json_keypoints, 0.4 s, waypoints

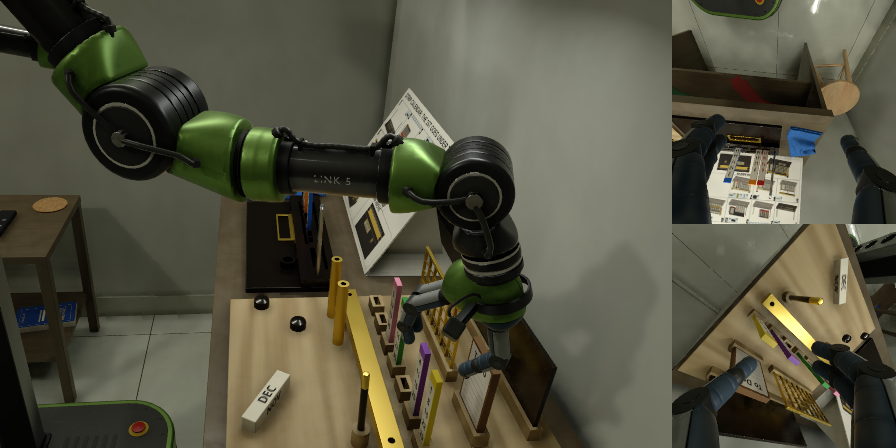R 648 -411 973, -18 30 -94, -75 57 33, 59, tips 0 -38 145, 12 38 147, -12 38 146. L 232 294 960, 48 0 -88, 0 100 0, 126, tips 0 72 146, 12 -71 147, -12 -71 147. Base. Camera 413 -915 1423, 16 86 -48, 99 -14 7
{"right": {"points": [668.8, -447.7, 1085.2, 677.3, -434.2, 959.9, 617.8, -388.7, 985.8], "thumb": [0.0, -38.5, 145.2], "index": [11.5, 37.8, 146.7], "middle": [-11.5, 37.9, 146.5]}, "left": {"points": [174.8, 294.1, 1065.1, 232.0, 366.7, 959.5, 232.6, 221.1, 960.1], "thumb": [0.0, 71.9, 145.5], "index": [11.5, -71.0, 146.7], "middle": [-11.5, -70.7, 146.5]}, "base": [0.0, 0.0, 0.000]}

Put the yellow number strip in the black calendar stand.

{"right": {"points": [670.6, -458.8, 1050.8, 679.4, -446.7, 925.3, 619.3, -401.4, 950.6], "index": [11.5, 37.9, 146.6], "middle": [-11.5, 37.6, 146.4]}, "left": {"points": [174.8, 294.7, 1065.0, 231.9, 367.2, 959.3, 232.5, 221.8, 960.0], "thumb": [0.0, 71.8, 145.1], "index": [11.5, -70.3, 146.9], "middle": [-11.5, -70.5, 147.0]}, "base": [0.0, 0.1, 0.000]}
